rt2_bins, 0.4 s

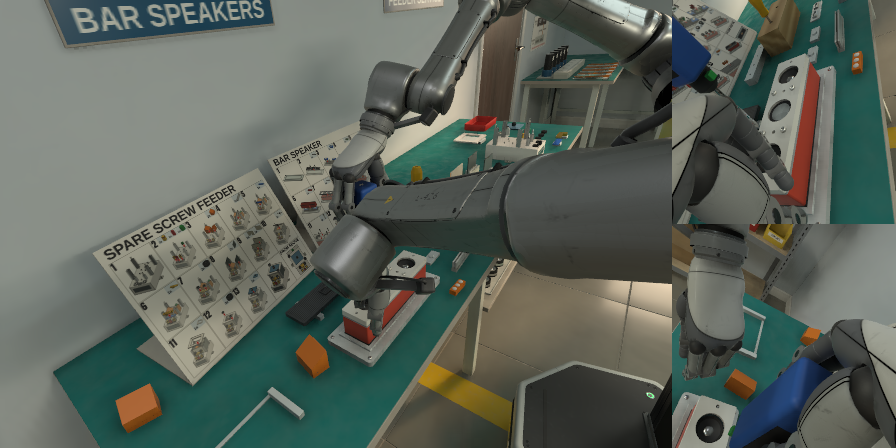R 602 244 254, -2 1 -100, 44 90 0, 36, tips 14 24 134, 26 75 135, 7 77 135, -11 47 60. L 534 366 123, 0 -1 -100, -33 95 -1, 7, tips 16 -34 135, 17 -67 135, 7 -47 80, -11 -43 71. Base. Camera 354 772 565, 44 -75 -49, -89 -45 -11

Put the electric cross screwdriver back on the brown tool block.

0 123 107 130 128 128 128 204 128 128 128 128 128 128 128 128 128 128 128 128 128 128 128 128 128 128 237 128 128 128 128 128 128 128 128 128 128 128 128 128 128 128
